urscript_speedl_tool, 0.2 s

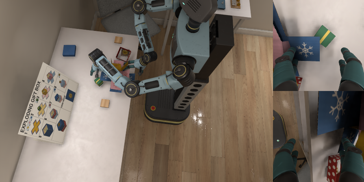R 3 1306 684, -50 87 5, -86 -50 9, 112, tips 19 -66 131, 19 67 131, -19 66 131, -19 -66 131. L -212 1257 627, 0 100 0, -99 0 11, 112, tips 18 66 131, 19 -66 131, -19 -66 131, -19 66 131. Base. Camera 2118, 2 93 37, 100 -2 0

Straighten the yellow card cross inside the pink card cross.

speedl(in_tool([-0.003, 0.000, 0.002, 0.00, 0.00, 0.00]), a=5) # right
rq_move(0) # right
set_thumb([0.000, 0.000, 0.000]) # right
set_index([0.000, 0.000, 0.000]) # right
set_middle([0.000, 0.000, 0.000]) # right
set_ring([0.000, 0.000, 0.000]) # right
speedl(in_tool([-0.005, -0.001, 0.001, 0.00, 0.00, 0.00]), a=5) # left
rq_move(0) # left
set_thumb([0.000, 0.000, 0.000]) # left
set_index([0.000, 0.000, 0.000]) # left
set_middle([0.000, 0.000, 0.000]) # left
set_ring([0.000, 0.000, 0.000]) # left
set_base([0.000, 0.000, 0.00])
